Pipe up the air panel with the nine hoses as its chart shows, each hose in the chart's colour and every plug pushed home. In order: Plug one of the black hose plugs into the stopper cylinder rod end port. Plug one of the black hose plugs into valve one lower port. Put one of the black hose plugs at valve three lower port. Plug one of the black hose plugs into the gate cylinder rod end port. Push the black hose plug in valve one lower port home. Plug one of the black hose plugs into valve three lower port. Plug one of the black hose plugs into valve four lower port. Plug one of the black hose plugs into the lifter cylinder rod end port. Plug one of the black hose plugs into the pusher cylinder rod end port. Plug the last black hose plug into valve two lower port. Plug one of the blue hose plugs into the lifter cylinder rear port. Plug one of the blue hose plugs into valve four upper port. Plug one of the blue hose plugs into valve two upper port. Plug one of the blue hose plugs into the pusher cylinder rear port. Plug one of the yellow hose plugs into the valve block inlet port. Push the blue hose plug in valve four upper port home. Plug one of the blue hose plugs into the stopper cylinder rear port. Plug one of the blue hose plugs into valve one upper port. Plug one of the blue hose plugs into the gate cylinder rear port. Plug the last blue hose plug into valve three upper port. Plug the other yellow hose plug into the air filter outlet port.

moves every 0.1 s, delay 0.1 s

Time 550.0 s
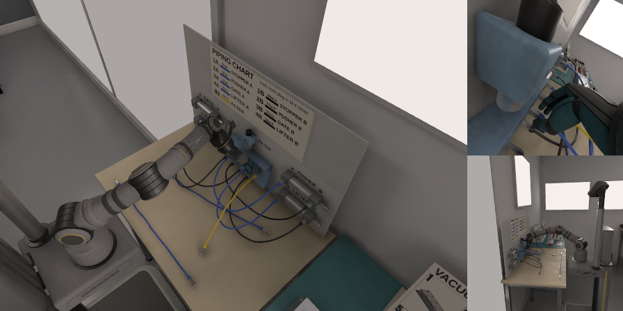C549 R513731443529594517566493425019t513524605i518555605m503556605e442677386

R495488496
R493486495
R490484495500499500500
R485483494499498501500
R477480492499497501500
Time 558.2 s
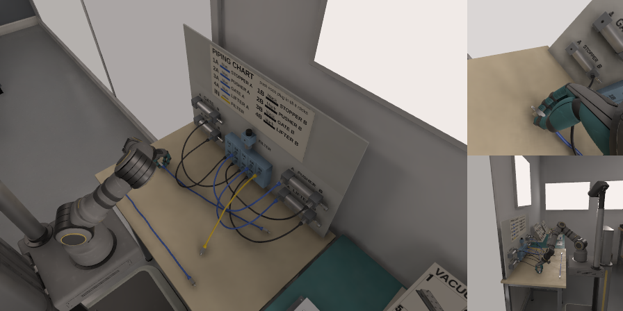C549 R425759468496600498571505570009t512528605i517551605m503551605e435667389

R494494496
R494495495
R495496496
hold
hold
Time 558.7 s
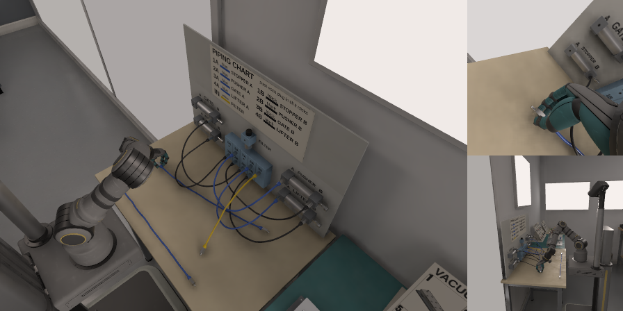C549 R423758467496600498571505570009t512528605i517551605m503551605e434665388

hold
Rt503516494i500491497
hold
hold
R498499499500499500500t503521492i499487496m500493497
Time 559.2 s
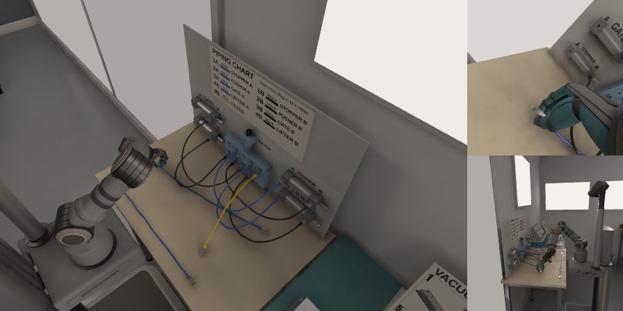C549 R422757467496600498571505570009t513529605i518551605m503551605e434665388

R495498498t503522491i499486495
R490497496501497501500t503523491
R486496495501496501500e500498495
R482495493501495501500
R480495493501494501500
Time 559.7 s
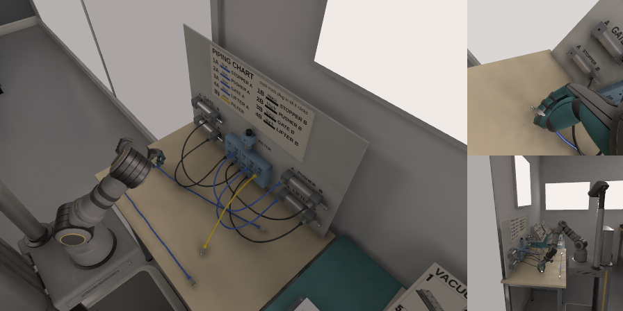C549 R419757465495600498568505573008t513529605i518551606m503550605e433664387

R480494492501494502500
R479494493501494502500
R479494492501494502500
R478494493501494502500
R478493493502494502500
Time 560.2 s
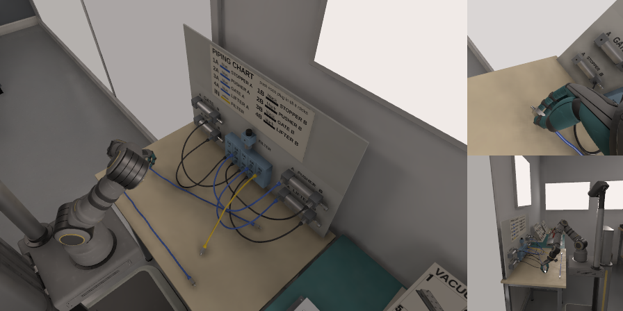C549 R410754462493600499562505578008t513529605i518551606m503550605e432662385

R476491495502493503500
R475488496502492504500
R473485497502492505500
R472483499503491505500
R471482500503491505500e501500493
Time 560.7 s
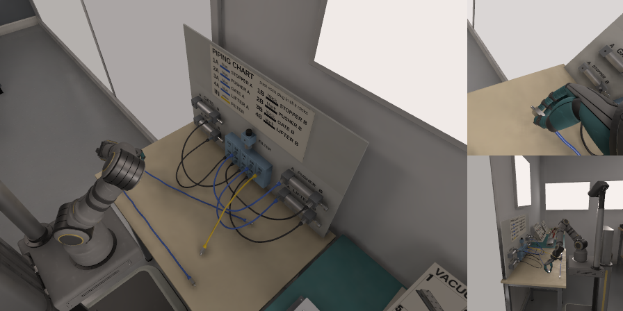C549 R400750461488599501554505584008t513529605i518551606m503550605e431660382

R471482500503491505500
R471482500503492506500
R472482500503492506500
R474483500503492505500
R479486500502493504500
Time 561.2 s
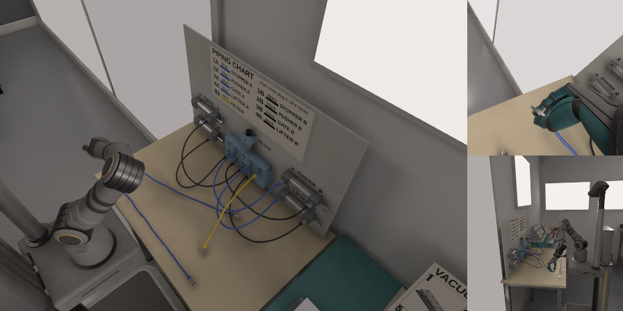C549 R387742461480598504542505591008t513529605i518551606m503550605e431660379

R485490500502495503500
R492494500501497502500
hold
hold
hold
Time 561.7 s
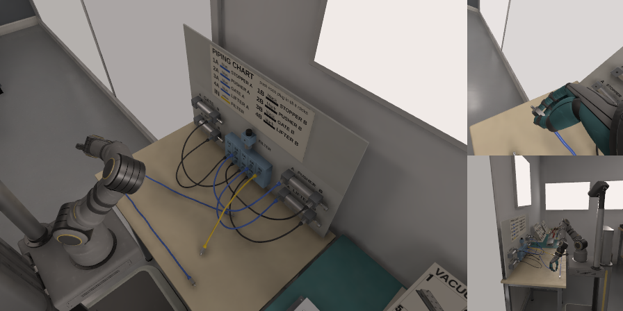C549 R383740461478597504538504593008t513529605i518551606m503550605e432660379

R498497500500500501500t503523490i499485494m501492497
R496493500501500502500t503524489i499484493m501492496
R493486500501499503500
R490479499502499505500
R487472499503499506500t503525489
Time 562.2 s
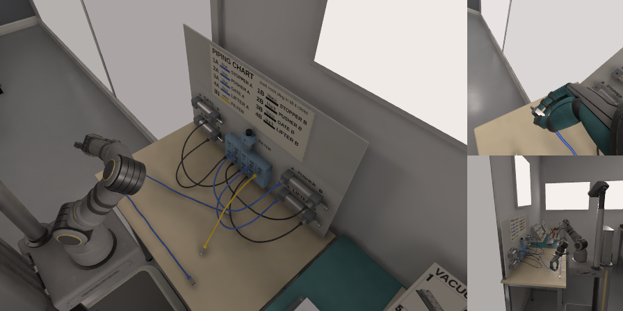C549 R381737461476597505537505593008t513529605i520549605m504550605e432661378

R484467499503499508500
R482464499503499508500
R482463499503499509500
R482463499503499509500
R482462499503499509500
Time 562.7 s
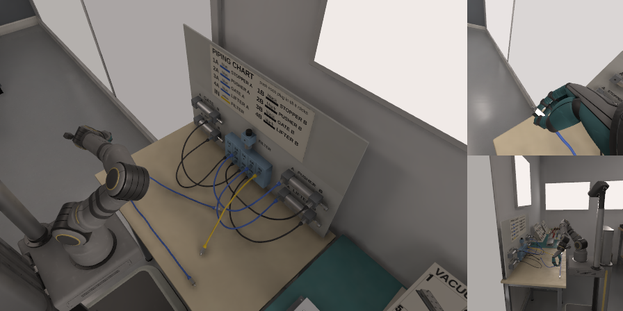C549 R374724461466593509536505593008t512529605i520549605m504550605e434662374

R481462499503498509500t505525488i497486494e507508500
R481462499504498508500
R481463499504498508500
R482463499503499508500
R482463499503499509500
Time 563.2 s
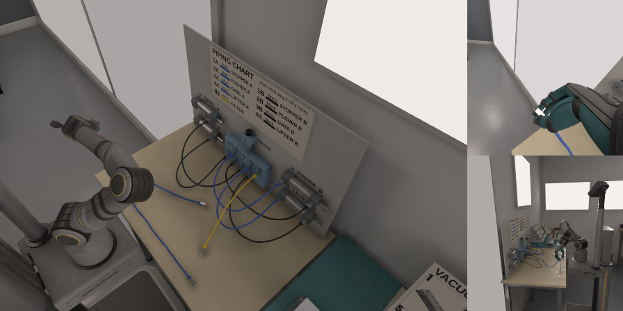C549 R366709460455588512533504594008t513529604i519550605m504550605e436665374

R481463499503499509500
R482464499503499509500
R482464499503499509500
R482463499504498509500e500501508
R482463499504499509500
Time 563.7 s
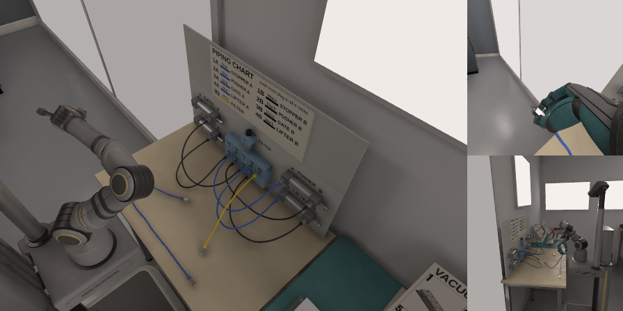C549 R358694460445582515532504595008t513529604i519550605m504550605e436665375

R485466500503500508500
R490471502502503507500
R499480506500507506500
R509489510499511505500
R519500515497516503500
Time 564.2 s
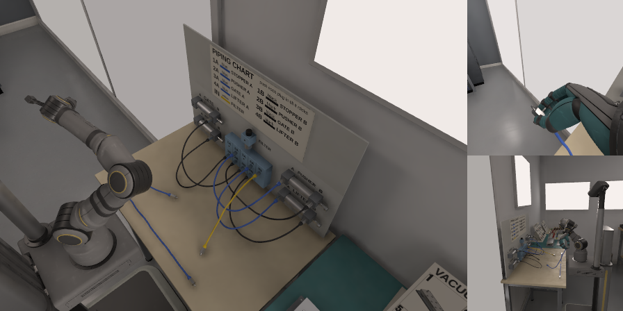C549 R353682461437576519535505594008t513530604i519550605m504550605e435663377

R526507518496520502500
R530512519495522501500
R532514520495523501500
R533514520494523501500e486488499
R534514521494523501500
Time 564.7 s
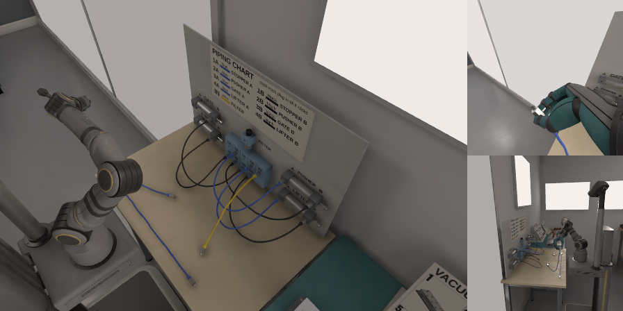C549 R365686470443576532561512578008t513530604i519550605m504550605e429658374

R534514521494523501500
R533514521494523501500
R533514520494523501500
R533514520494523501500
R534515519495523501500
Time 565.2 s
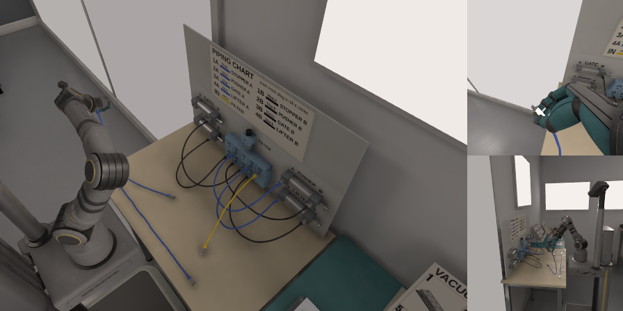C549 R378692479454578542582520554008t514530604i519550605m504550605e422652377

R535518518495522503500
R537521516496521505500
R539524514496520507500e495499512
R540527512497520509500
R539527511497519510500
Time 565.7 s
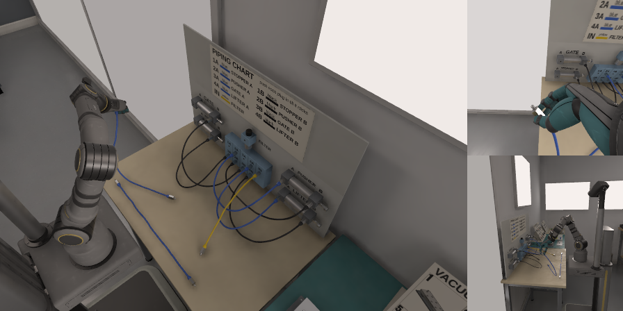C549 R391700485461578548591527530008t514530604i519550605m504550605e417650380

R529521507498514507500
hold
R508505501
R503501500
hold
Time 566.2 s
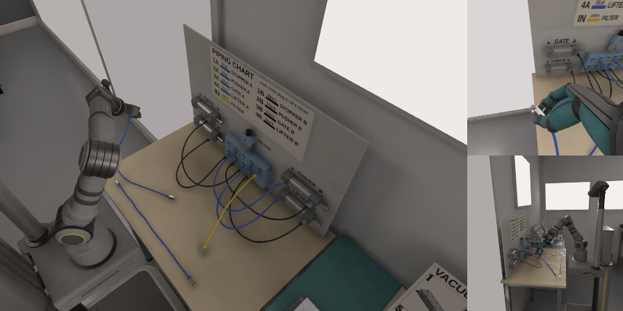C549 R400707488463577552592535515008t514530604i519550605m504550605e418651384

hold
R504501500500502501500
R508504501499503502500
R515510503499507504500
R523516506499510507500e510509509
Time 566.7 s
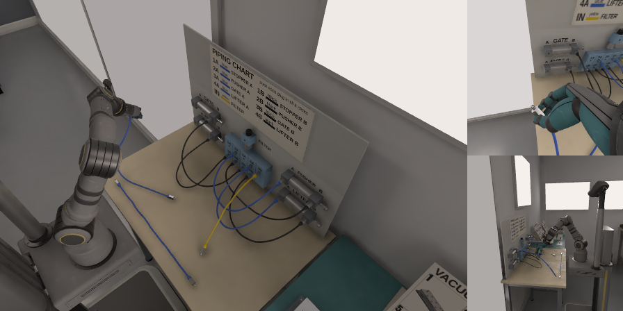C549 R401707488463576553592536513008t514530604i519550605m504550605e418651384

R531521508499514509500
R536525509498516510500
R539528510498517511500t504524489i497484493
R540529510498518511500
R540529510498519511500e517520516
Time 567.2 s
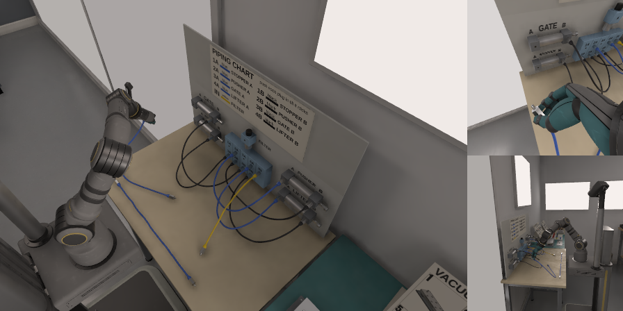C549 R415718492464573559587549491007t515530604i516551605m504549604e424657390

R538528510498519511500
R537528511499519512500t501524490i502485494
R536528512499518512500
R534527513500518513500
R533526513500518513500t499524489i499483493m500495498
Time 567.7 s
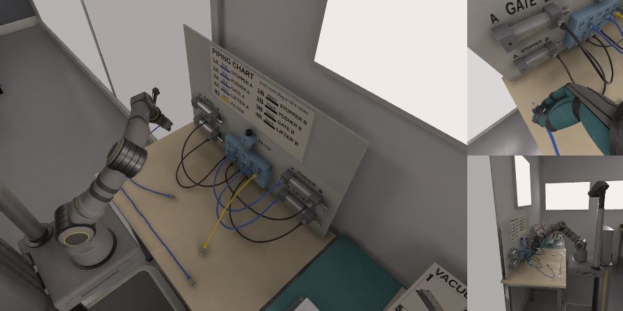C549 R429728497468569565574561471007t517530604i518551605m504548604e429664395

R532525514501519514500
R532524514501518514500e513530516
R530523513501517513500
R528521512501515511500t499524490
R524517512501512508500
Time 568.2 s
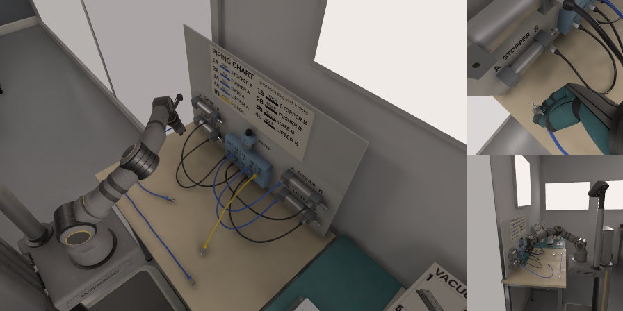C549 R441738503473563573552573456007t516530604i516551605m503548604e434675402

R520514511500508506500
R516510511t498524489
R514508509
R512506508
R510505507
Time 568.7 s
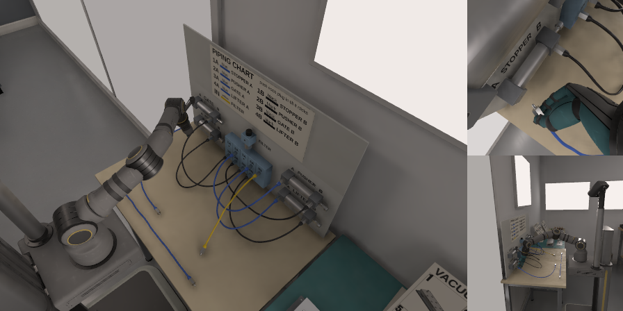C549 R449743508475561575543576452007t513530605i516551605m503550604e434684408

R507503505
R505502504
hold
R502500501501501500500
hold
